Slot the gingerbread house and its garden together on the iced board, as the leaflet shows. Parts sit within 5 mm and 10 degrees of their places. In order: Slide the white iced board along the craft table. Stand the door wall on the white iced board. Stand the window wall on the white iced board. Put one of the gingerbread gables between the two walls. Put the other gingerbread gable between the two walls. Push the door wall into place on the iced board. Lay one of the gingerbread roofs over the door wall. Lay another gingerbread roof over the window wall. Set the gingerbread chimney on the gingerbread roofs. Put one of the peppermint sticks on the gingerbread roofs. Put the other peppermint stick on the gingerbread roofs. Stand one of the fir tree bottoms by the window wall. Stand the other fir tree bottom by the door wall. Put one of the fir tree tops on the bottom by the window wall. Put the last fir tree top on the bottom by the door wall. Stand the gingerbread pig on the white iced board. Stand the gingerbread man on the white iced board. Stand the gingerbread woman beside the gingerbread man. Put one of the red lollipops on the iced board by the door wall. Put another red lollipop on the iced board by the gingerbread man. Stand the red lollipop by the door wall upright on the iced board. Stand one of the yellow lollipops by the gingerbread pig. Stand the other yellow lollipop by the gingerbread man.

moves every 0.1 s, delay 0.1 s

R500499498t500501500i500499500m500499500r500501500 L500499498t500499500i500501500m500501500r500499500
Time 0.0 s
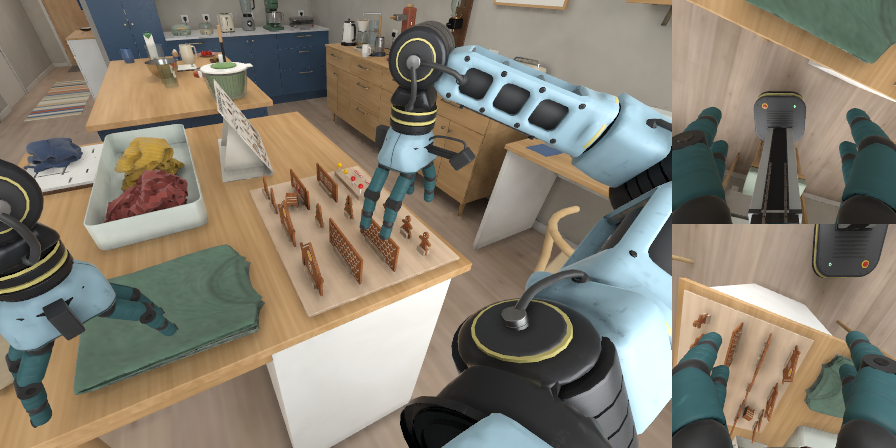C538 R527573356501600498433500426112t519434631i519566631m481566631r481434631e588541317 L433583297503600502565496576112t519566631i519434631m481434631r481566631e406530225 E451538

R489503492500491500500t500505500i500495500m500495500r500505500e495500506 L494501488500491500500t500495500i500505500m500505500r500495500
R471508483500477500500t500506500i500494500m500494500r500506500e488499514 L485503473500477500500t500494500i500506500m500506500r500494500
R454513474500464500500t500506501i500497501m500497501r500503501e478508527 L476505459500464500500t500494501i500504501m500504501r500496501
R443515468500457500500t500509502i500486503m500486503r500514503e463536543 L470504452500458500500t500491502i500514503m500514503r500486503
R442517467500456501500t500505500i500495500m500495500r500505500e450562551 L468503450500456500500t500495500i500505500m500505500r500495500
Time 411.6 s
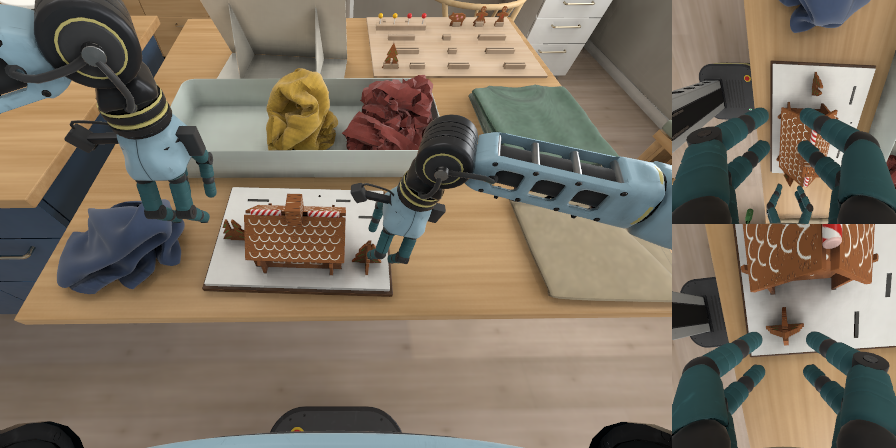C555 R521617321476597503515500599040t519472631i519528631m481527631r481472631e602562288 L450583319501600504498496600028t519522631i519478631m481478631r481522631e386538277 E500555

R516473495497547497500t500503499i500495499m500496499r500505498
R518476495497549497500t500499500i500501500m500501500r500500501e507486496
R518479496497550497500t500503499i500496499m500496499r500505499
R516482496497550497500t500501501i500499501m500499501r500500501
R515483497497550497500t500502500i500496500m500497500r500504499
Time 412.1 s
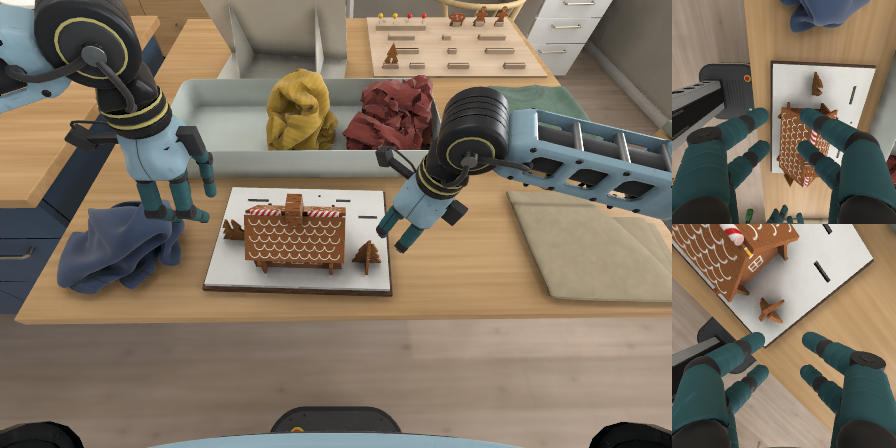C555 R526606320485598513572502569033t519475630i519525630m481524630r481477631e606557286 L450583319501600504498496600028t519522631i519478631m481478631r481522631e386538277 E500555

R516484497497550497500t500501501i500499501m500500501r500500501
R516484497496550497500t500503499i500496499m500496499r500505499
R516483497496550498500t500499500i500501500m500501500r500499500
R515483497496550500500t500500501
R516483497497550501500t500499501m500502501r500497501
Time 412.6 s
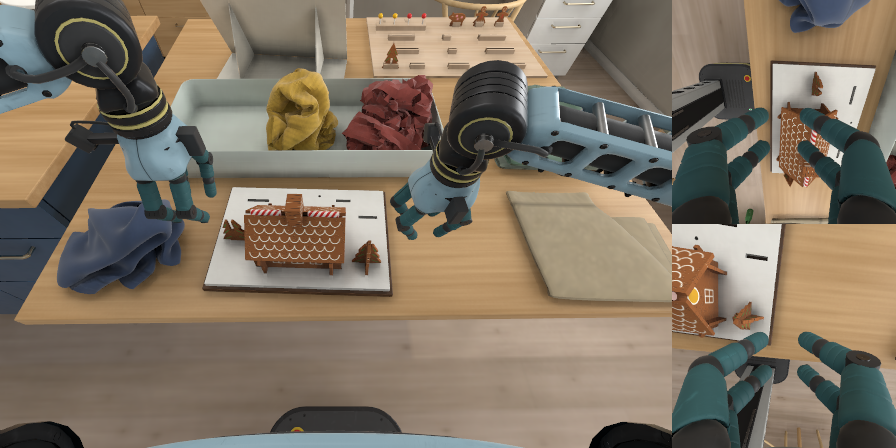C555 R532599321499599514600501503027t519478630i519521630m481521630r481480630e606554286 L450583319501600504498496600028t519522631i519478631m481478631r481522631e386538277 E500555

R516484497497550502500m500501501
R516484497497550502500e506492495
R516484497497549502500e506490495
R516484497497549502500
R516484496497550503500
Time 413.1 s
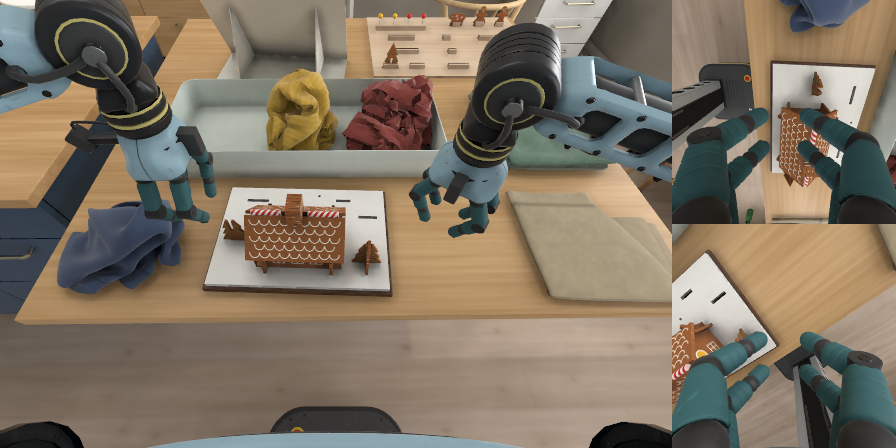C555 R539592322504600508576502436029t519477631i519523631m481523631r481477631e608551284 L450583319501600504498496600028t519522631i519478631m481478631r481522631e386538277 E500555

R517484496497550503500
R517484496497550503500
R516486496497547502500
R511490497497533501500
R506495498498518501500
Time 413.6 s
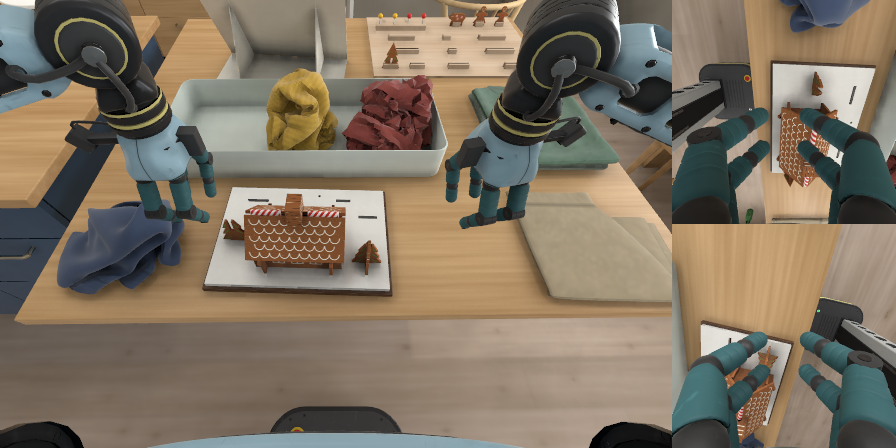C555 R548586322503600501514501401030t519477631i519523631m481523631r481477631e612548280 L450583319501600504498496600028t519522631i519478631m481478631r481522631e386538277 E500555

hold
R500499499500501500500
hold
hold
B501499499
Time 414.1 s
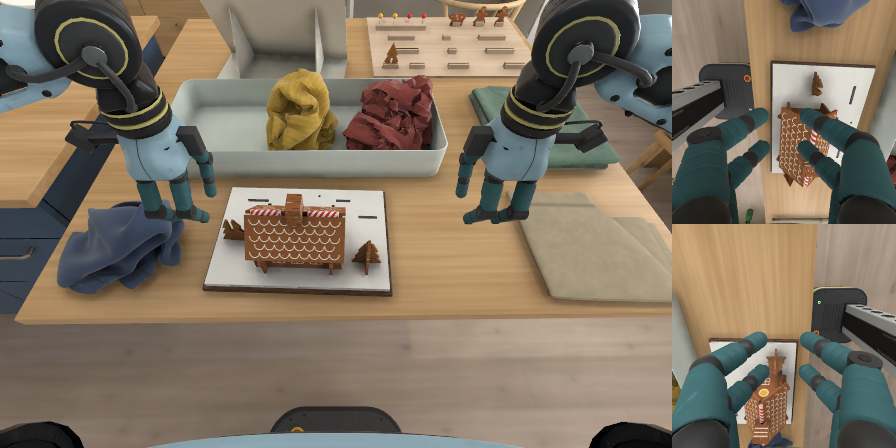C555 R550585321502600499499499400030t519477631i519523631m481523631r481477631e613548279 L450583319501600504498496600028t519522631i519478631m481478631r481522631e386538277 E500555

B503495496
B507488492
B510482488
B514476484
B517470480
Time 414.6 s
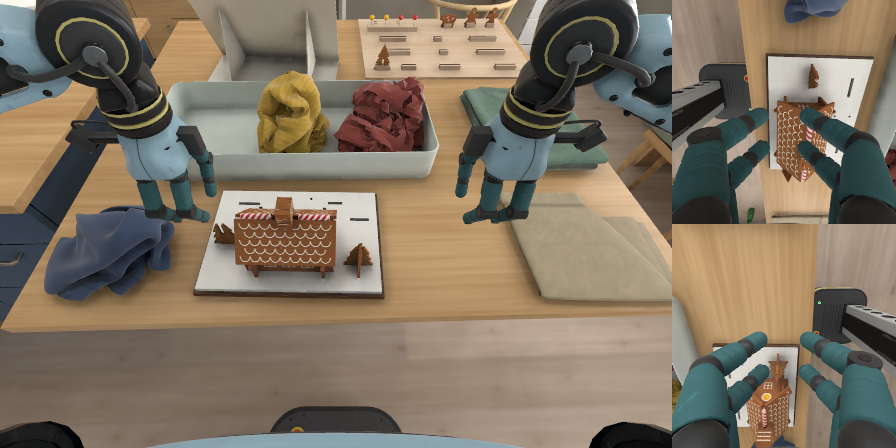C555 R550584322502600499499499400030t519477631i519523631m481523631r481477631e614548280 L451583320502600504498496600028t519522631i519478631m481478631r481522631e388538278 E500555

B520464476
B522459472
B525454469
B527450466
L502499499 B529446464
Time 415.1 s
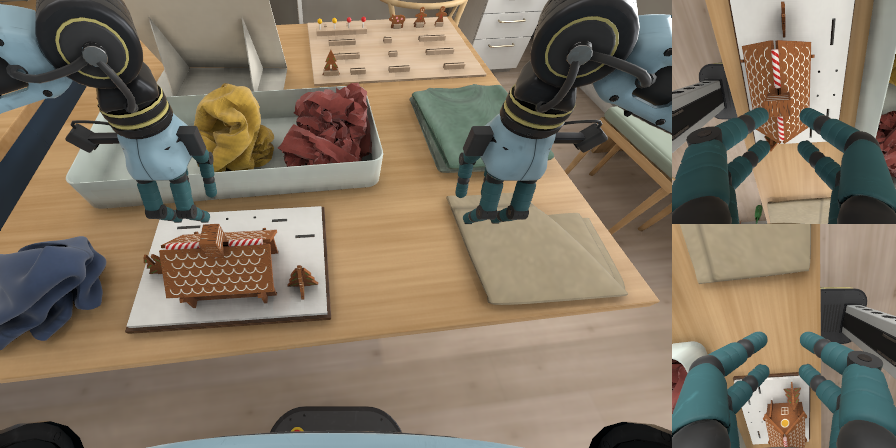C555 R550584322502600499499499400030t519477631i519523631m481523631r481477631e613548280 L451583319502600504498496600028t519522631i519478631m481478631r481522631e387538277 E500555

B531443461
B532440459
B533438458
B534436457
B535435456
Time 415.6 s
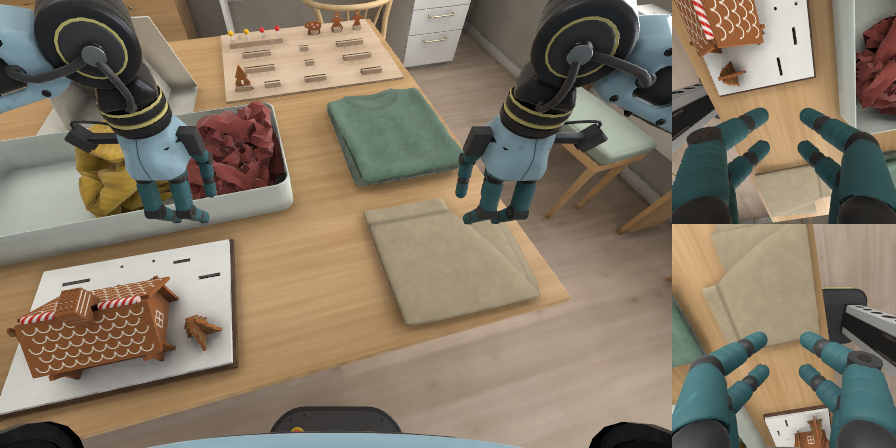C555 R550585321502600499499499400030t519477631i519523631m481523631r481477631e613548279 L450583319501600504498496600028t519522631i519478631m481478631r481522631e387538277 E500555

B535435456
B535435457
B534436457
B533438458
B532440459
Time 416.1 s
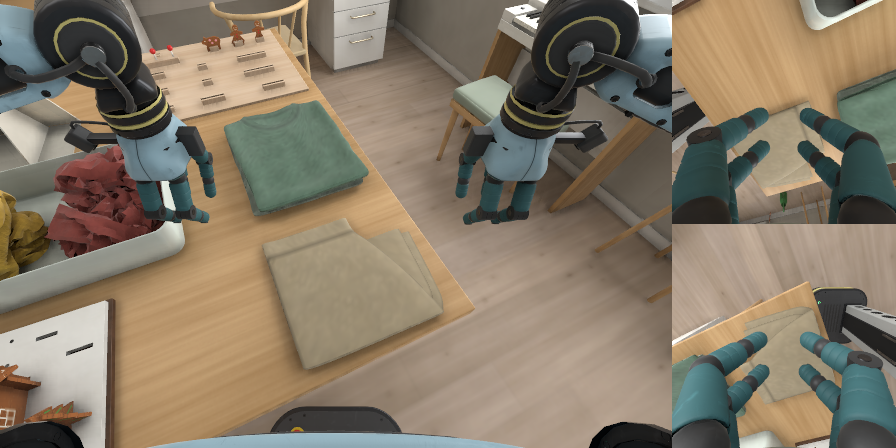C555 R549585321502600499499499400030t519477631i519523631m481523631r481477631e613548279 L450583319501600504498496600028t519522631i519478631m481478631r481522631e386538276 E500555

B531443462
B529446464
B527450466
B525454469
B522460473
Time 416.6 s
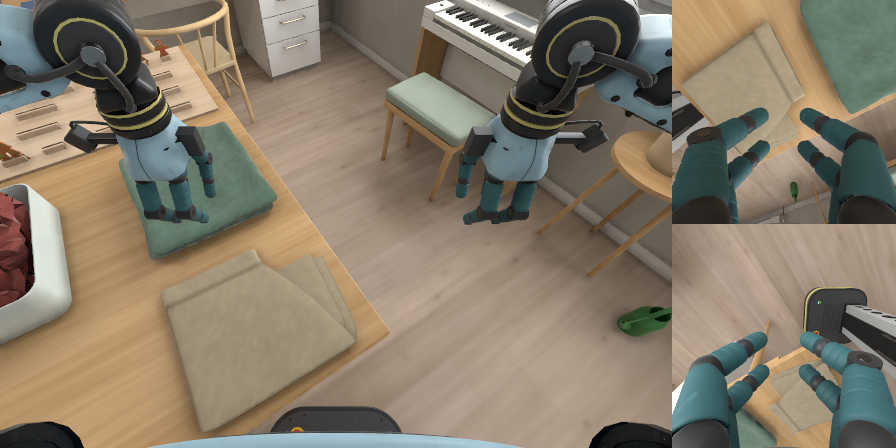C555 R549585321502600499499499400030t519477631i519523631m481523631r481477631e612548279 L450583319501600504498496600028t519522631i519478631m481478631r481522631e386538276 E500555

B520465476
B517470480
B513476484
B510482488
B507489492
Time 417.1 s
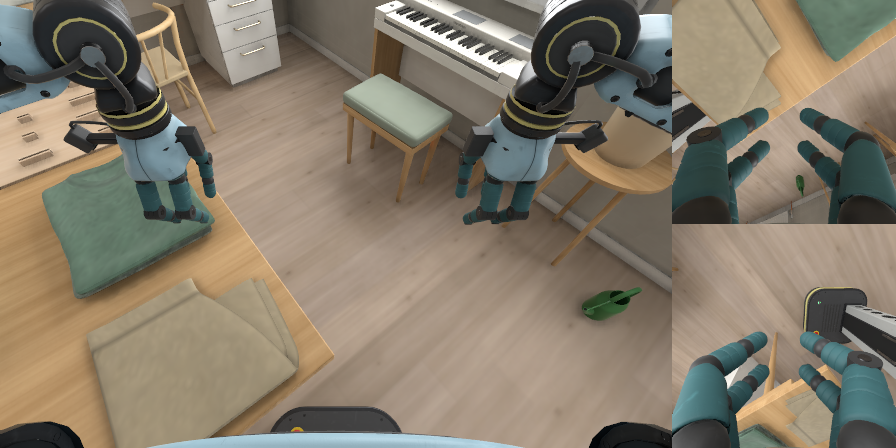C555 R549585321502600499499499400030t519477631i519523631m481523631r481477631e612548279 L450583319501600504498496600028t519522631i519478631m481478631r481522631e385538276 E500555

B503495496
B503498497
B507498495
B513496491
B519494487
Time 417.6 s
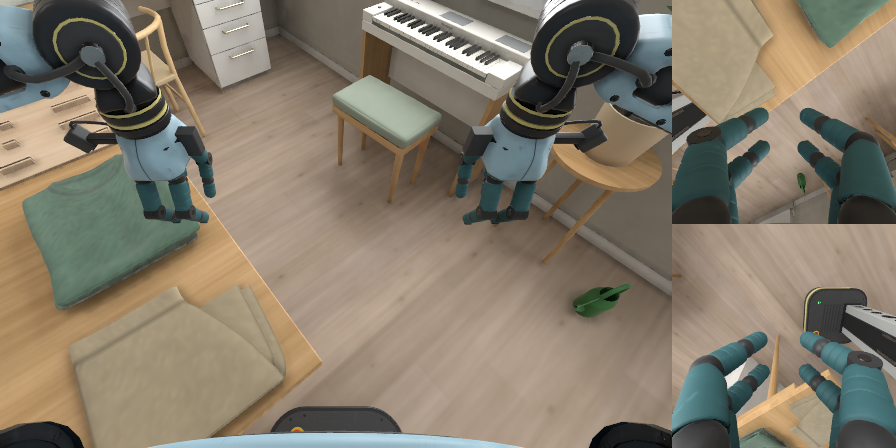C555 R550584322502600500499500400030t519477631i519523631m481523631r481477631e613548280 L450583319501600504498496600028t519522631i519478631m481478631r481522631e387538278 E500555

B526491483
B531489478
B536487475
B540486472
B545484469
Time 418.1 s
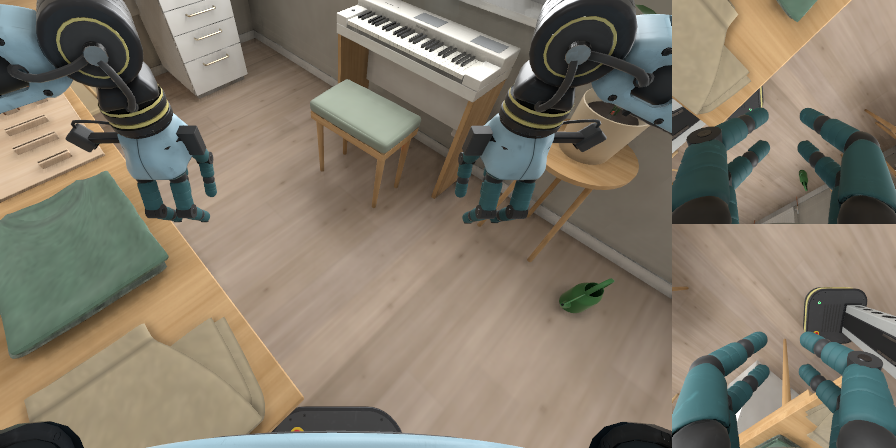C555 R550585322502600499499499400030t519477631i519523631m481523631r481477631e613548280 L450583320501600504498496600028t519522631i519478631m481478631r481522631e387538277 E500555

B549482465
B552481463
B554480462
B556479460
B558479459
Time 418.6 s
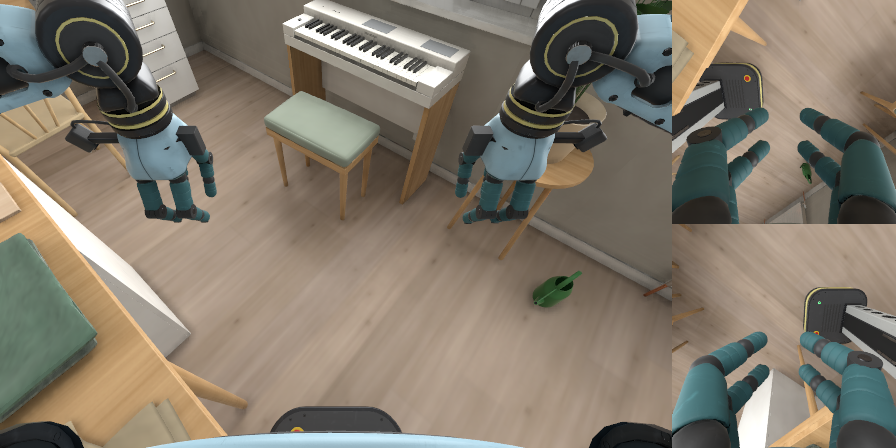C555 R550585322502600499499499400030t519477631i519523631m481523631r481477631e613548279 L450583319501600504498496600028t519522631i519478631m481478631r481522631e387538277 E500555

B559479459
B559478459
B559478459
B558479459
B556480460
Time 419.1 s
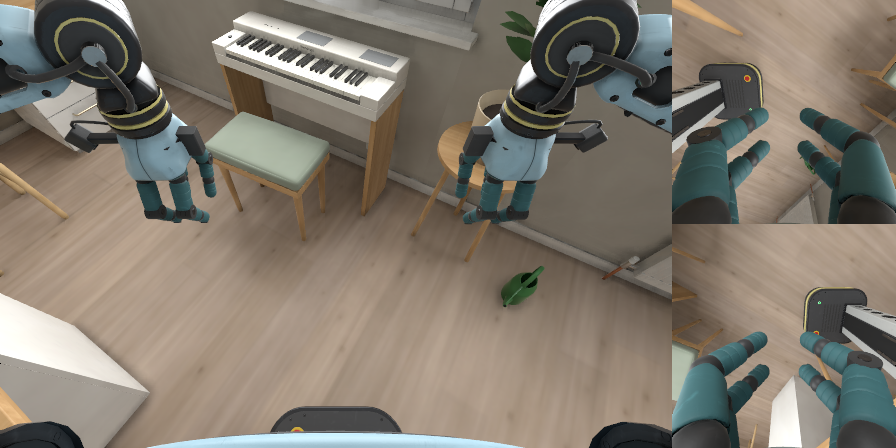C555 R550585321502600499499499400030t519477631i519523631m481523631r481477631e613548279 L450583319501600504498496600028t519522631i519478631m481478631r481522631e387538277 E500555

B553480462
R500499498 B550482465
B547483467
B543485470
B538486473
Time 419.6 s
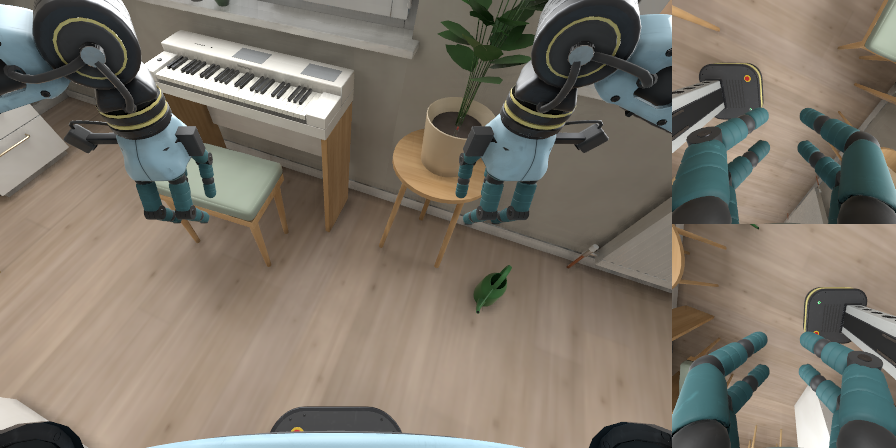C555 R549585321502600499499499400030t519477631i519523631m481523631r481477631e612548279 L450583319501600504498496600028t519522631i519478631m481478631r481522631e386538276 E500555

B533488476
B528490480
B523492484
B517494488
B511497493
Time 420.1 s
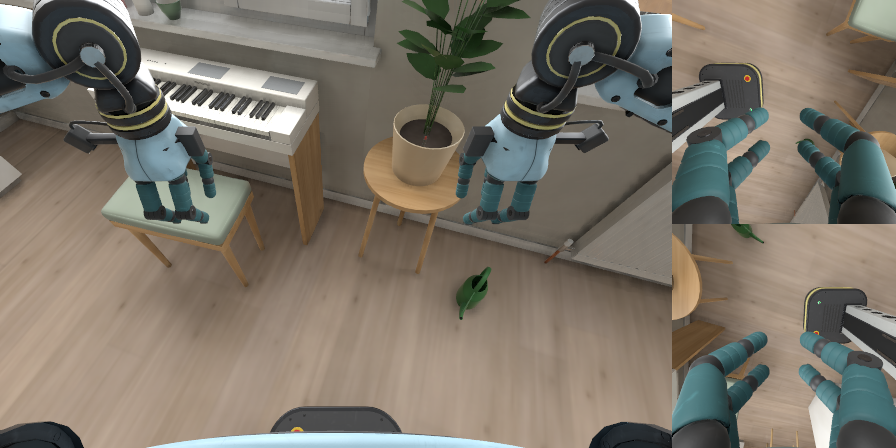C555 R549585321502600499499499400030t519477631i519523631m481523631r481477631e612548279 L450583319501600504498496600028t519522631i519478631m481478631r481522631e386538276 E500555

B505499497
B501501499
B500505499
B501509498
B501512497
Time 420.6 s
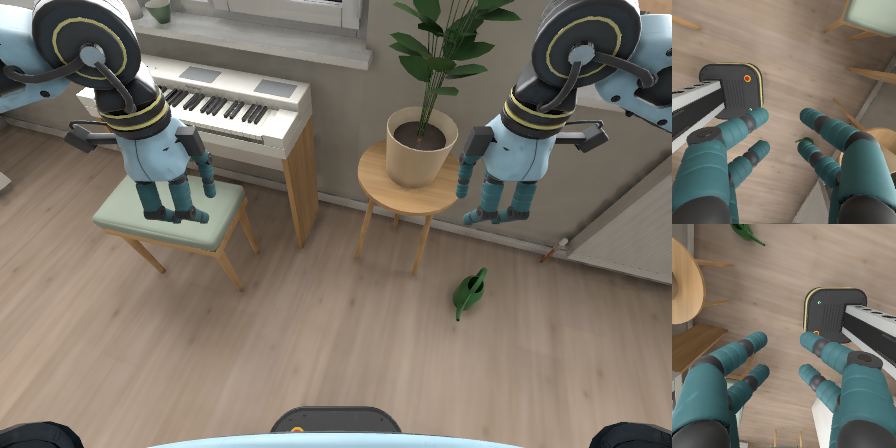C555 R549584321502600499499499400030t519477631i519523631m481523631r481477631e612548279 L450583319501600504498496600028t519522631i519478631m481478631r481522631e386538277 E500555

B502515496
B502519495
B503523494
B503527493
B504530493
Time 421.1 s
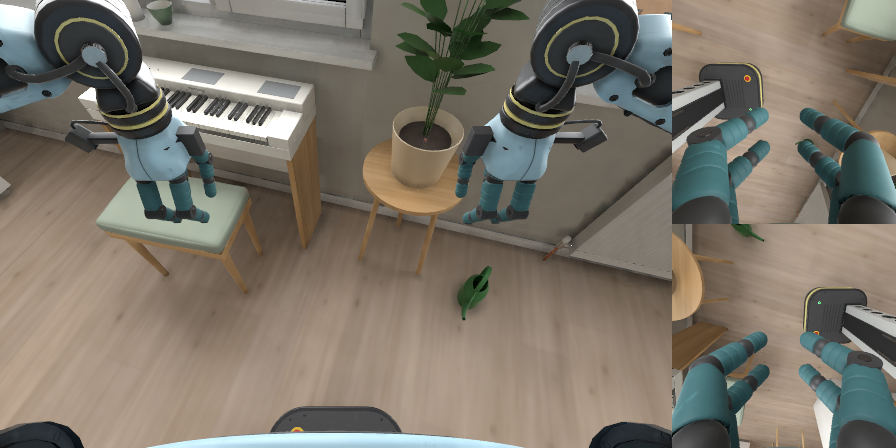C555 R549585321502600499499499400030t519477631i519523631m481523631r481477631e612548279 L450583319501600504498496600028t519522631i519478631m481478631r481522631e386538277 E500555

B504533492
B505536491
B505539490
B505542489
B505545488
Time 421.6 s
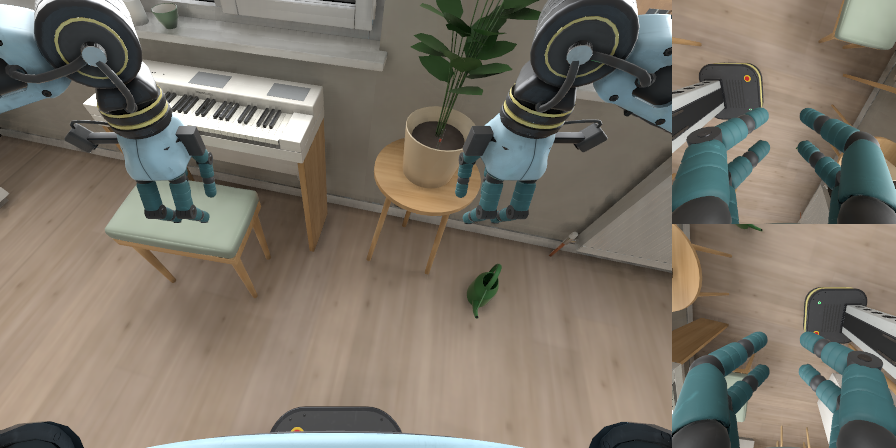C555 R549585322502600499499499400030t519477631i519523631m481523631r481477631e612548279 L450583319501600504498496600028t519522631i519478631m481478631r481522631e386538277 E500555

B506549488
B507551487
B507554486
B507556486
B508558485
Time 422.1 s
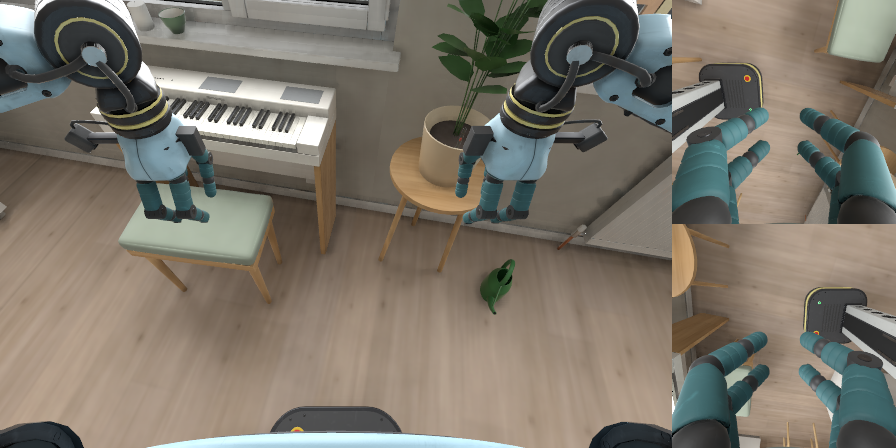C555 R549585322502600499499499400030t519477631i519523631m481523631r481477631e612548280 L450583319501600504498496600028t519522631i519478631m481478631r481522631e386538277 E500555

B508560485
B508563484
B508565484
B509566483
B509568483
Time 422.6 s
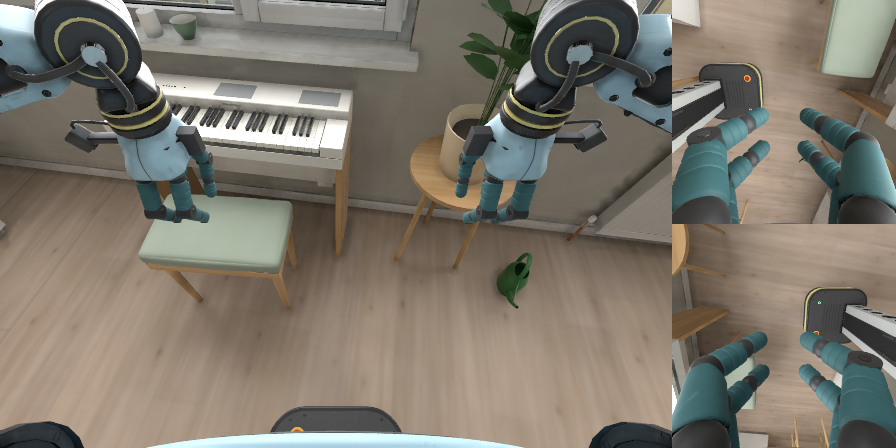C555 R549585322502600499499499400030t519477631i519523631m481523631r481477631e612548280 L450583319501600504498496600028t519522631i519478631m481478631r481522631e386538277 E500555

B509569482
B509570482
B510572482
B510573482
B510573481
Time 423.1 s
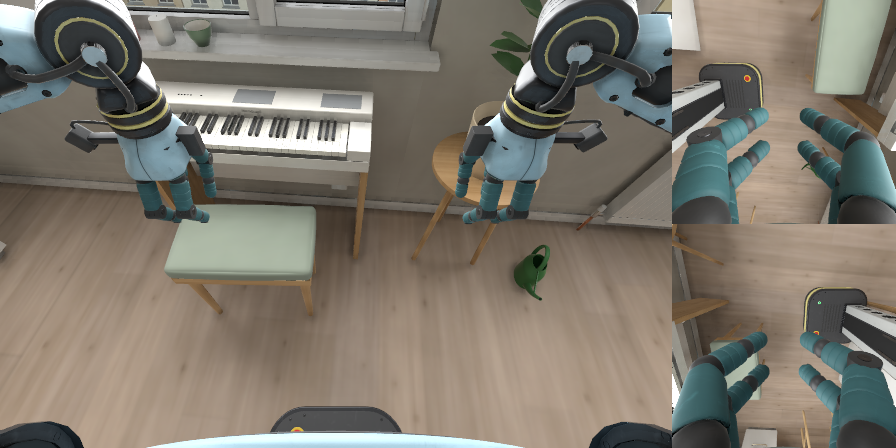C555 R549585322502600499499499400030t519477631i519523631m481523631r481477631e612548280 L450583319501600504498496600028t519522631i519478631m481478631r481522631e386538277 E500555

B510573481
B510574481
B510574481
B510574481
B509574481
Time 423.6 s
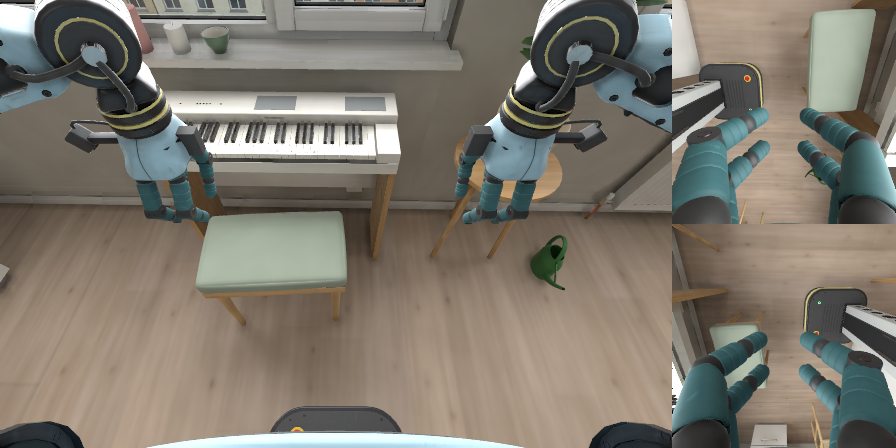C555 R549585322502600499499499400030t519477631i519523631m481523631r481477631e612548280 L450583319501600504498496600028t519522631i519478631m481478631r481522631e386538277 E500555

B509574481
B510573482
B510572482
B509571482
B509570482
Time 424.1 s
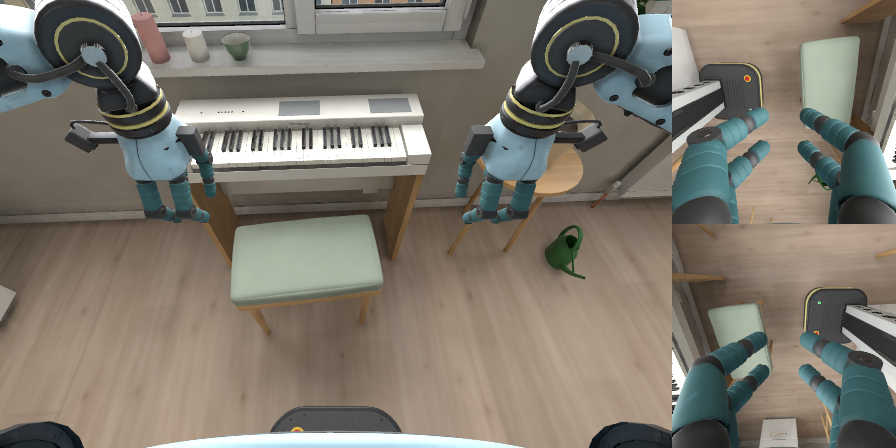C555 R550585322502600499499499400030t519477631i519523631m481523631r481477631e613548280 L450583319501600504498496600028t519522631i519478631m481478631r481522631e386538277 E500555

B509569482
B509568483
B509566483
B509564484
B508562484
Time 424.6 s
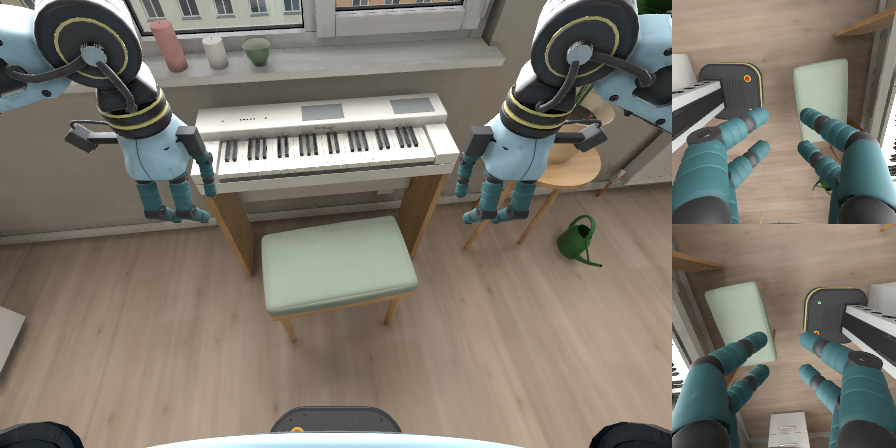C555 R550585322502600499499499400030t519477631i519523631m481523631r481477631e613548280 L450583319501600504498496600028t519522631i519478631m481478631r481522631e386538277 E500555

B508560485
B507558485
B507555486
B507553487
B507550487
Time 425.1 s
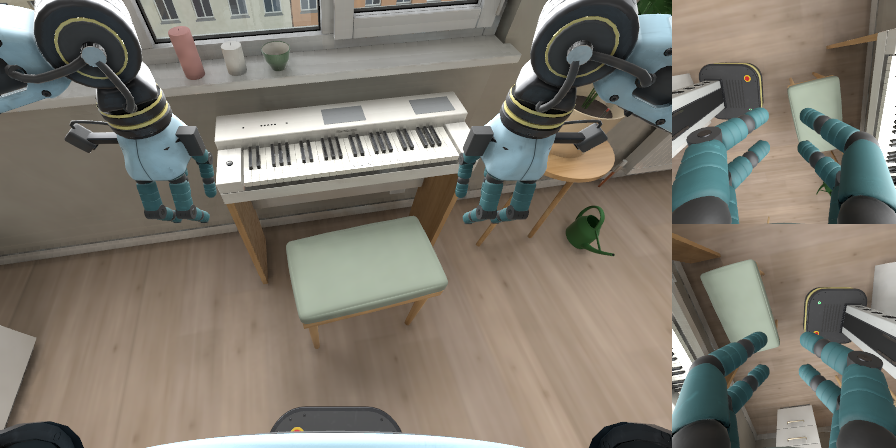C555 R550585321502600499499499400030t519477631i519523631m481523631r481477631e613548279 L450583319501600504498496600028t519522631i519478631m481478631r481522631e387538277 E500555

B506548487
B505545489
B505542490
B505538490
B505535491
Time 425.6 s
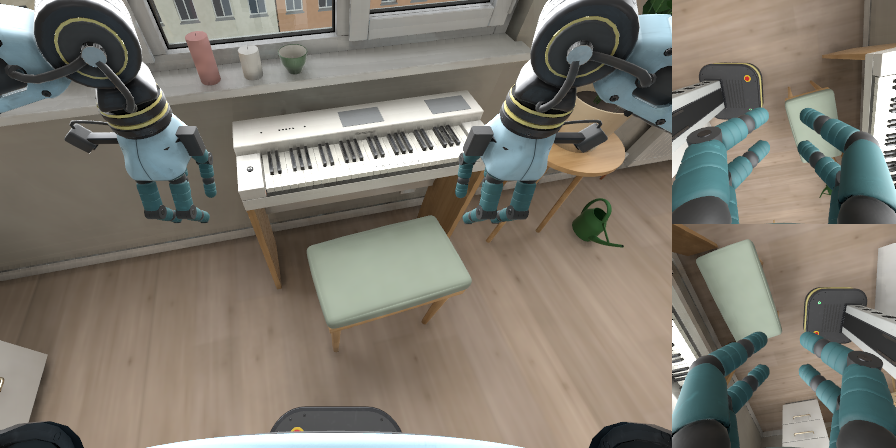C555 R550585321502600499499499400030t519477631i519523631m481523631r481477631e613548279 L450583319501600504498496600028t519522631i519478631m481478631r481522631e387538277 E500555

B504532492
B503529492
B503525493
B503522495
B502518496
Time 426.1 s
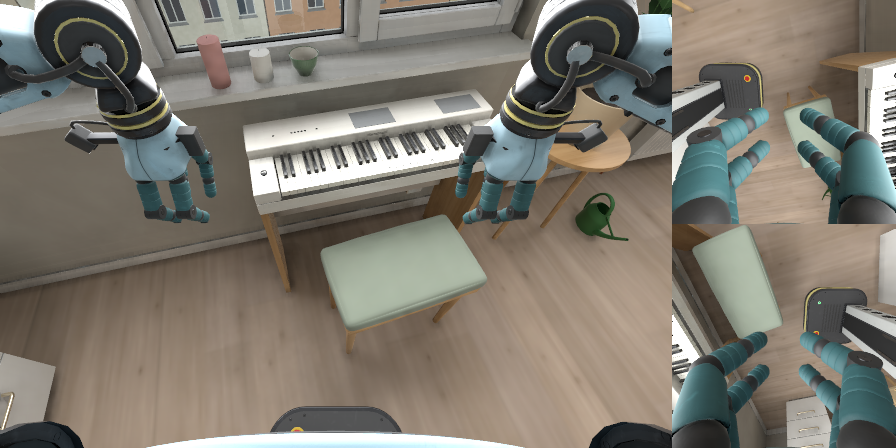C555 R550585321502600499499499400030t519477631i519523631m481523631r481477631e613548279 L450583319501600504498496600028t519522631i519478631m481478631r481522631e387538277 E500555

B502515496
B501511497
B501508498
hold
hold
